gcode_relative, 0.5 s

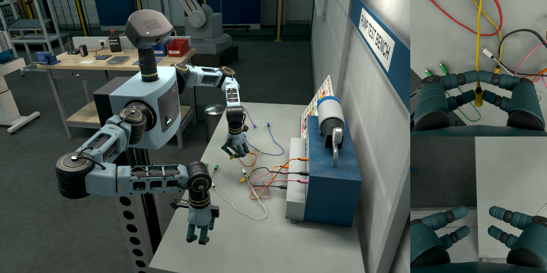R 345 -400 184, 0 0 -100, 1 100 0, 29, tips 19 -22 109, 19 23 109, -19 23 109, -19 -23 109. L 341 161 98, 1 1 -100, 90 -44 1, 0, tips 19 5 107, 19 -5 107, -19 -11 107, -19 12 107. Base. Camera 571 -1037 917, -26 83 -50, 96 26 -6

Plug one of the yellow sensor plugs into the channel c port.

T1 G91 G1 X0.0 Y0.0 Z0.0 A0.0 B0.0 C0.0 S29.3
